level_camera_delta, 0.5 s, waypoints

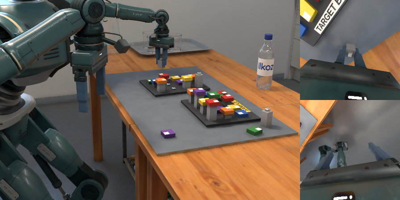R -135 334 908, 0 100 0, -21 0 -98, 110. L 53 502 1841, 0 100 0, -79 0 61, 25. Base. Camera 1308, 0 35 94, 100 0 0

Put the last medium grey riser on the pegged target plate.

R500500500 L512450394501533500493 B500500500
